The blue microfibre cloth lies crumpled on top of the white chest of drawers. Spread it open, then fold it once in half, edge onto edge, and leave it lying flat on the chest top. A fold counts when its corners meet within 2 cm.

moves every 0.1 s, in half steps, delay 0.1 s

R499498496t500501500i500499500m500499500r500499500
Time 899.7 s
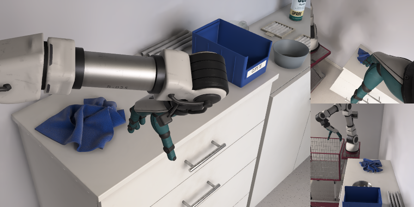C538 R501654408500600500432500573096t515488623i521606624m504606625r487607622e432589368

R497502513500506500500t500512501i500488501m500488500r500488500
R496508538500514500500t500512501i500486501
R492516570500524500500t500514501i500487500m500488500r500489500
R487524594500534500500t500513500i500488500m500488500r500488500
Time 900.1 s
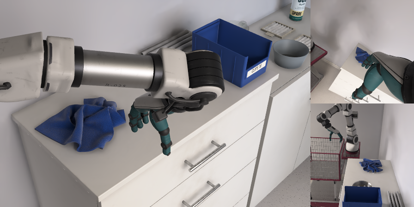C538 R500657418500600499441500581073t515503625i521590625m504593625r488593622e431588369

R486528613502540499500t500512500i500488500m500488500r500488500
R486528619502542499500t500512500i500488500m500488500r500489500
R484530622502542499500t500511500i500488500m500488500r500488500
R486530619502542499500t500510500i500488500m500488500r500488500
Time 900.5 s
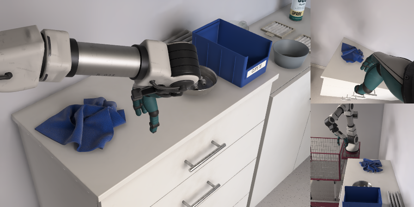C538 R497662440499600499464500593046t515516625i521576625m504579625r488580622e428588374

R486530619502544499500t500509500i500488500m500488500r500488500
R484530622501544498500t500509500i500488500m500488500r500487500
R484530620501542498500t500510500i500489500m500487500r500487500
R486530619501542498500t500511500i500494500m500494500r500494500
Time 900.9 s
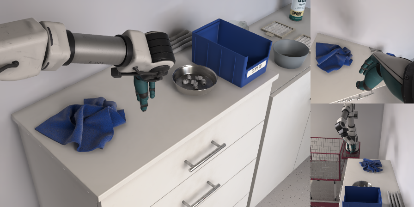C538 R494669465500600499494501600020t515527625i521561626m504563626r487563622e428589381

R485530624502544499500t500510500i500496500m500494500r500494500
R484528622502542499500t500505498i500495499m500497499
R485528618501542498500t502515494i499489496m500492497
R486528613501540498500t500501500i500501500m500499500
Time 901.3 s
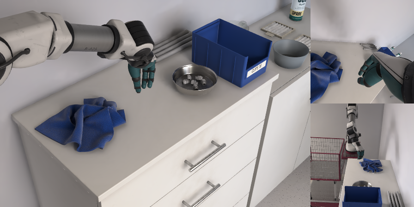C538 R491676490499600499524501597001t516539623i521553624m504556624r487557622e429593395

R487520594501532498500i500504501
R492514570501524498500
R495508543501516498500
R498502517502508499500
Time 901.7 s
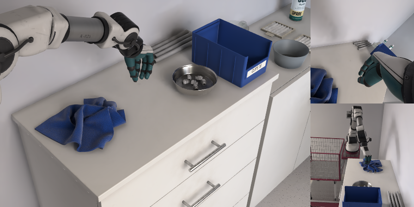C538 R489680506500600500541500591005t515537624i521557625m504557625r487557622e427597407

hold
R501496496
hold
hold
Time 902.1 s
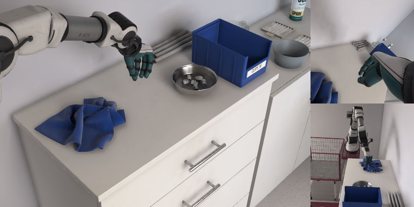C538 R489680507500600500542500591005t515537624i521557625m504557625r487557622e426597407

hold
R500494494
R502494493
hold
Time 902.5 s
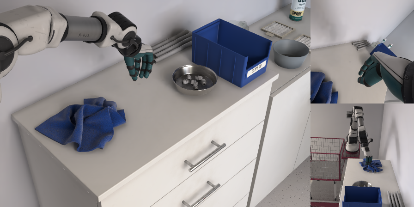C538 R489680506500600500542500591005t515537624i521557625m504557625r487557622e426597407

hold
hold
R488516485500510500500
R473536470500520500500
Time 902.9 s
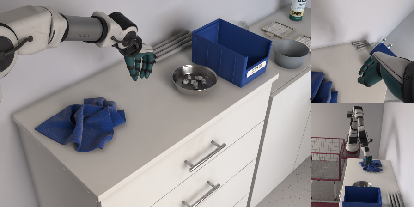C538 R489681506500600500545500590005t515537624i521557625m504557625r487557622e425597407

R460556457500528500500
R458566451500532500500
R460570457500530500500
R469564467500524500500
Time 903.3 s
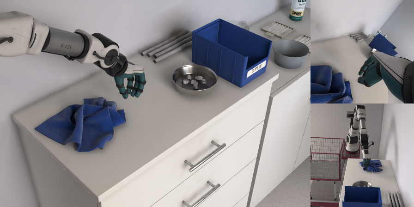C538 R481695497500600501562500578005t515537624i521557625m504557625r487557622e415595408

R478558481500514500500
R485552491
R491540496
R495528497500502500500
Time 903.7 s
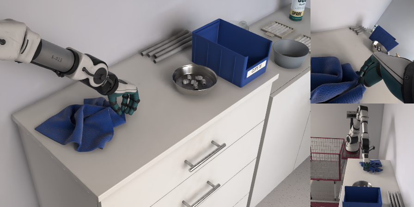C538 R477706495500600500567500574005t515537624i521557625m504557625r487557622e413597412

R517512495500510500500
R540504496500520500500
R564500492498528501500
R578500490498534501500
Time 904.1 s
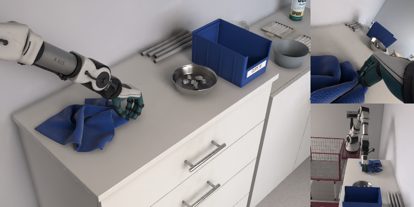C538 R486708494499600500578500563004t515537624i521554624m504557625r487557622e412600418

R582500483499538498500i501503501
R581500477499538498500i501504502
R581500470500538500500i501505502
R582500466500538500500
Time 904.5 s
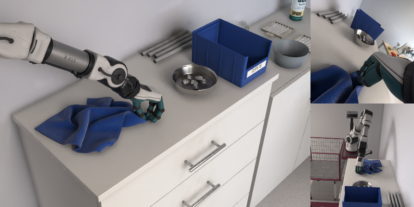C538 R501708491500600500590500543004t515537624i521555625m504557625r487557622e411607428

R580500467499538498500i500505502
R576500468498538499500i500505502
R563500471498532501500i500505501
R548502477500524500500i500505501e519528524
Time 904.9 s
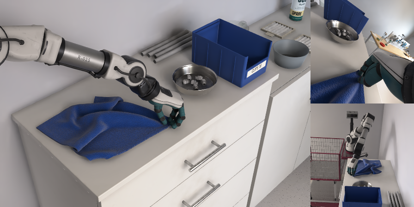C538 R516708485500600500598500520004t515537624i521555625m504557625r487557622e413614436

R526502487i500506501
R511502493
hold
hold
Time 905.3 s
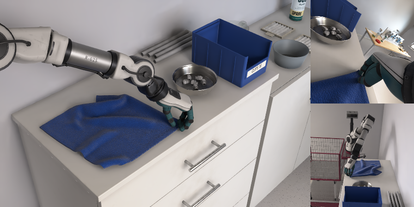C538 R519708484500600501599500515005t515537624i521557625m504557625r487557622e415616437

hold
R495474495i500505502
R487446491t499500500
R474420486500492500500i500502501
